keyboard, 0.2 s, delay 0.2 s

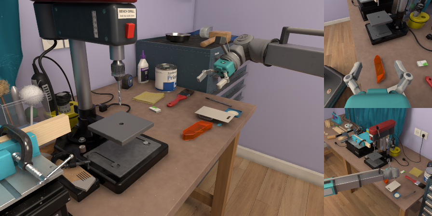R 147 212 660, -69 50 -52, -60 0 80, 70. Camera 1138, 1 41 91, 100 -2 0

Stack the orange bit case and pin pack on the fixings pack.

> f20
